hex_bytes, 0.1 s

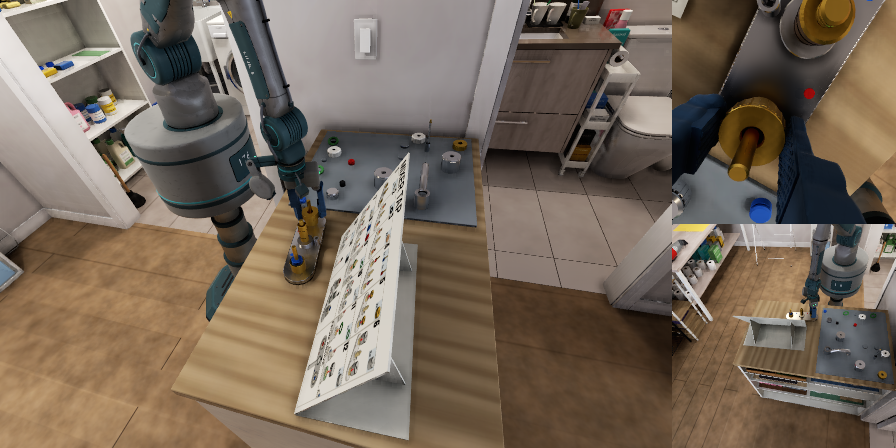R -135 570 623, 0 100 0, -100 0 -7, 43. Base. Camera 615, -6 70 71, 100 8 0

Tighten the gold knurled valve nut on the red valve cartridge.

7F27FE8008068028DC942800800800
